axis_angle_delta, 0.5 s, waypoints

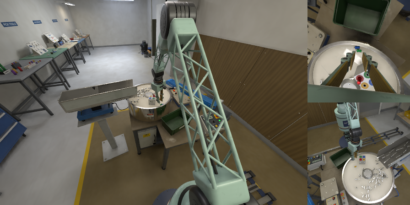R 887 -105 67, 6 -13 -99, -45 88 -14, 31. Camera 62 188 769, 74 -20 -64, -26 -97 0

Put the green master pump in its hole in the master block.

position: -1.0 -1.1 0.6; rotation: 0.14 -0.15 -0.98 29.9; gripper: 2.6
